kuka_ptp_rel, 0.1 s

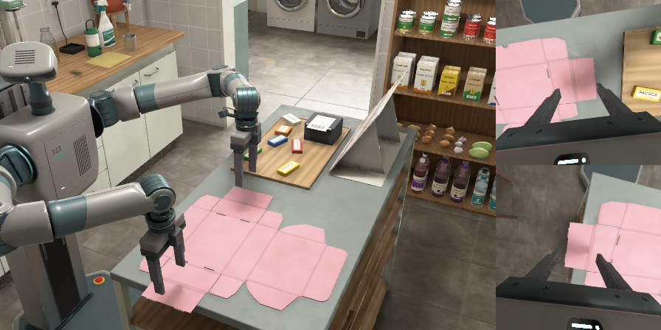R joints 112 42 -105 96 -72 86 -129, 628 -248 75, 0 5 -100, 0 100 5, 90. L joints 100 39 -83 95 -80 99 -123, 629 216 99, 0 -5 -100, 0 100 -5, 90. Torso joints 586. Base. Camera 1211 -1043 992, -35 77 -52, 91 41 -1

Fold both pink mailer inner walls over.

R: PTP_REL {A1 -0.18, A2 -0.03, A3 -0.01, A4 0.04, A5 -0.15, A6 -0.15, A7 0.07}
L: PTP_REL {A1 -0.64, A2 0.14, A3 -0.25, A4 0.11, A5 -0.55, A6 -0.61, A7 -0.16}
